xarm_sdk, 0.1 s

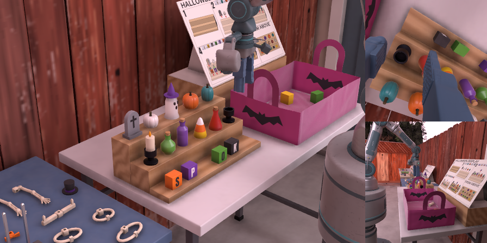R 458 52 220, 0 1 -100, -14 99 1, 54. Base. Camera -345 1408 861, 54 -72 -43, -80 -60 -1
arm.set_servo_cartesian([458.1, 52.2, 220.3, 179.6, 0.3, -171.9])
arm.set_gripper_position(506)
base.move(0.0, 0.0, 0.0)

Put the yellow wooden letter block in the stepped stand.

arm.set_servo_cartesian([461.0, 2.5, 254.8, 179.9, 0.0, -164.1])
arm.set_gripper_position(534)
base.move(-0.2, 0.0, 0.0)
